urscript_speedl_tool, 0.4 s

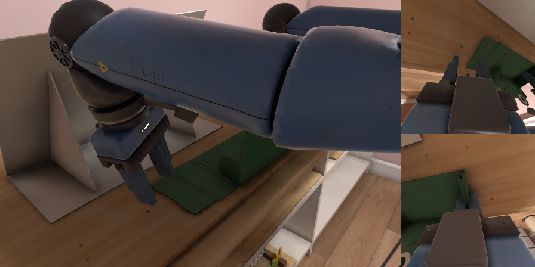R 154 306 609, 0 100 1, 70 0 72, 12. L -78 265 359, 18 97 18, 43 -24 87, 44. Base. Camera 333, -2 46 89, 100 4 0

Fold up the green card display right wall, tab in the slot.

speedl(in_tool([0.000, 0.000, 0.000, 0.00, 0.00, 0.00]), a=5) # right
rq_move(238) # right
speedl(in_tool([0.032, -0.037, 0.023, 0.04, 0.00, 0.62]), a=5) # left
rq_move(134) # left
set_base([0.000, 0.000, 0.000])
